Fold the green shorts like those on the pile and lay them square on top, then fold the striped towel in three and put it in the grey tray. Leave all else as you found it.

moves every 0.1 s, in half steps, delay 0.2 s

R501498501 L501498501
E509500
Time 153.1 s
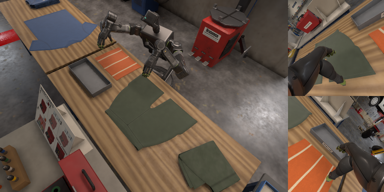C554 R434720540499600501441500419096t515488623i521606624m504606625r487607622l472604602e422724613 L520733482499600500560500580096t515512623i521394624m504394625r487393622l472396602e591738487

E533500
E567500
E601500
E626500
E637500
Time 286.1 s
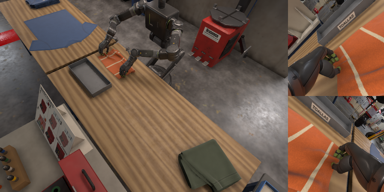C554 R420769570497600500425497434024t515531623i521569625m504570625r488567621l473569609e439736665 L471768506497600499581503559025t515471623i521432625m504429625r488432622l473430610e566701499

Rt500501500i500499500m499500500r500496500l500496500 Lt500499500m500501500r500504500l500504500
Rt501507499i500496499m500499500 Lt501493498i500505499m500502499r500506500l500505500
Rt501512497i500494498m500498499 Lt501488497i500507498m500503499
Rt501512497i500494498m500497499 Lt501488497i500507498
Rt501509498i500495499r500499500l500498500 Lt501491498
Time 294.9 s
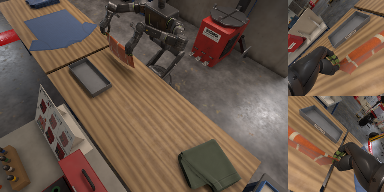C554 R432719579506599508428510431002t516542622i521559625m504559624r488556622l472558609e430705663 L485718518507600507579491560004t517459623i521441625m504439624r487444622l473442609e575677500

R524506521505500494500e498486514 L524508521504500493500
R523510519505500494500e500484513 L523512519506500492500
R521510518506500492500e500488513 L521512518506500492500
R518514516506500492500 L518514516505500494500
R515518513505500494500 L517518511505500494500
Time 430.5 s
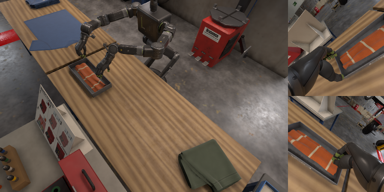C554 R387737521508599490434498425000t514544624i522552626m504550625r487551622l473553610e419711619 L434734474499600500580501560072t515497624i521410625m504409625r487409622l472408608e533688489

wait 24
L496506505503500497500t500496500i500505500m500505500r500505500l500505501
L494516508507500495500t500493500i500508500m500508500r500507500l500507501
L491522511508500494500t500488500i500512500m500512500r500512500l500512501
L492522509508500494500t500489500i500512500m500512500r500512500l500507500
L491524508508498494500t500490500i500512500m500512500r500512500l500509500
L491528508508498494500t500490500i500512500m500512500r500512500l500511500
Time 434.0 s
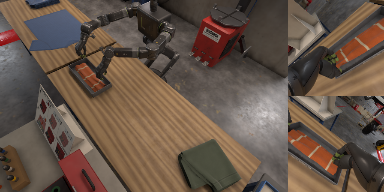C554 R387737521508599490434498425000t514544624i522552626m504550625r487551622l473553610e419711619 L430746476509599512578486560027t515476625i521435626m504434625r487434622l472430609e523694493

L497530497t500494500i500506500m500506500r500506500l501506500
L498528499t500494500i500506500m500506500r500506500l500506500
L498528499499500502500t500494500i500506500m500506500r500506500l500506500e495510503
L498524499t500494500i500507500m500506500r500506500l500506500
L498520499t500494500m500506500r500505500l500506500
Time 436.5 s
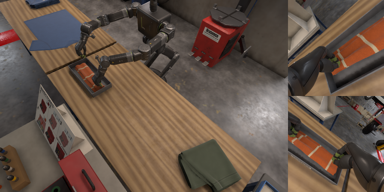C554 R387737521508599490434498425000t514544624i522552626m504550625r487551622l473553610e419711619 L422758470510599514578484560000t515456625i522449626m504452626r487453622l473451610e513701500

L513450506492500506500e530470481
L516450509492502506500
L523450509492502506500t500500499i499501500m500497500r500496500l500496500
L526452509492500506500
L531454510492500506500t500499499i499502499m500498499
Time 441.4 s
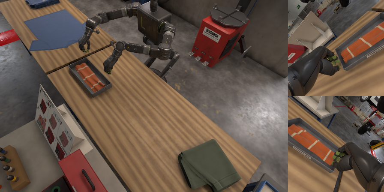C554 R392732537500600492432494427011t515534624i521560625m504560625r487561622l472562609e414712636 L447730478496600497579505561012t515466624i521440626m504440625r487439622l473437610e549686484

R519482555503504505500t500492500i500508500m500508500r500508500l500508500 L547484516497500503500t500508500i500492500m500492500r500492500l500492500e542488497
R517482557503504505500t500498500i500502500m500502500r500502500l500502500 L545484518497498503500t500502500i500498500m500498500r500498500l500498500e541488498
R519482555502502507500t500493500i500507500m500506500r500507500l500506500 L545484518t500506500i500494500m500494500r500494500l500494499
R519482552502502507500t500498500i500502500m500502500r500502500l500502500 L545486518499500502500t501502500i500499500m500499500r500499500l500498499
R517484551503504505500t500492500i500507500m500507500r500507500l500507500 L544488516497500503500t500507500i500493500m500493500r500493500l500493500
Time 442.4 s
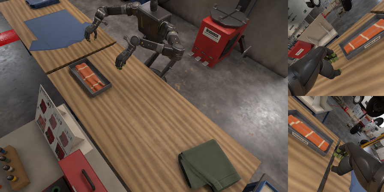C554 R400724563488599495429487431039t515520624i521574625m504574625r487574622l472576609e413710658 L469723485489599492578513561036t515479624i521428626m504427625r487427622l472425609e571685483

R509492521t500484500i500515500m500515500r500515500l500515499 L519492508t500516500i499484500m500485500r500486500l500485499
R504496508t500482500i500517500m500517500r500517500l500515497 Lt500518500i499482500m500483500r500483500l500485498
Rt501482500i500518500m500518500r500515500l500515495 Lt500519500i500485500m500482500r500484499l499485496
Rt501483499i500516499m500517500r500514500l500512494 Lt501518499i500486500m500482500r501485499l500487494
Rl500508496 Li500491499l500491495
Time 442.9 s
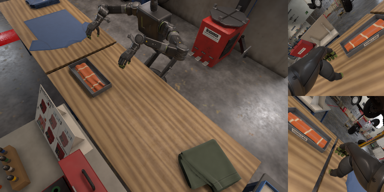C554 R402723569485599495428486432076t514502624i521592626m504592626r488592622l472594607e413709661 L474722487488599491578515561073t515497625i521409626m504409626r487409622l472407608e574685483

Ri500504499r500508500 Li500492498r500493500l500494497
Lr500495500
Rl500502499 L502498501m500499500l499496498
Li500499500r500498500
hold
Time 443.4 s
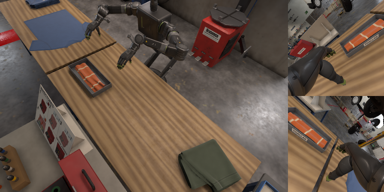C554 R402723569485599496428486432096t515488623i521606624m504606625r487607622l472604603e413709661 L474722487489599491578514561096t516512623i521395624m504394626r488394621l472397603e574685483

hold
hold
hold
hold
hold
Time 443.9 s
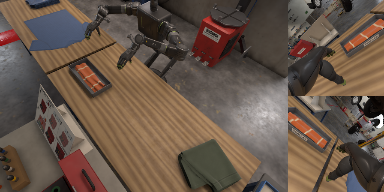C554 R402723569485599496428486432096t516488623i521606624m504606625r487607622l472604602e413709661 L474722487489599491578514561096t516512623i521394624m504394626r488393621l472396602e574685483

hold
hold
hold
hold
hold
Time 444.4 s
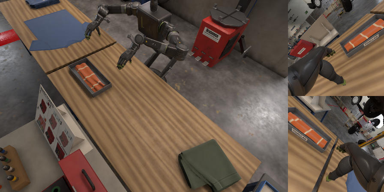C554 R402723569485599496428486432096t516488623i521606624m504606625r487607622l472604602e413709661 L474722487489599491578514561096t516512623i521394624m504394626r488393621l472396602e574685483

done
